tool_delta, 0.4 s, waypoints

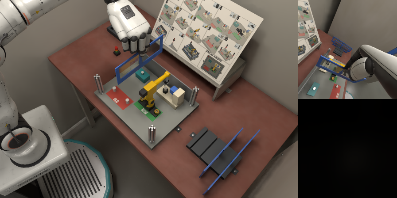R -31 657 618, 6 100 -7, 62 -9 -78, 0, tips 21 57 176, 23 75 178, 9 64 90, -15 61 79, -31 59 72. Base. Camera 956, 0 85 53, 100 0 0

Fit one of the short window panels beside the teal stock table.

R482374521502499500500t503522492i504478491m500500500r500500500l501499501 B500500500
